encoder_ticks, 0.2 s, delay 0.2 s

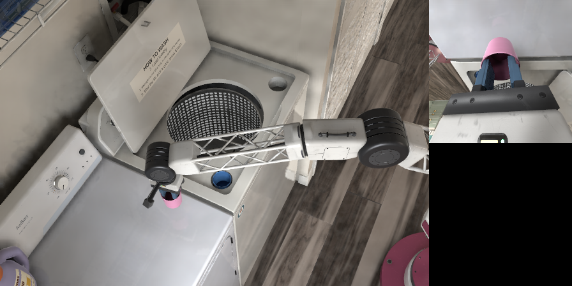R joints -73 44 12 46 0 78 109, 366 1111 119, 1 0 -100, 58 81 0, 29. Camera -421 1085 1497, 55 -10 -83, -29 -95 -8
1220,2551,2180,2573,2045,2935,3283,29

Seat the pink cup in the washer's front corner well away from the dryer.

1269,2458,2222,2676,2046,2881,3173,34
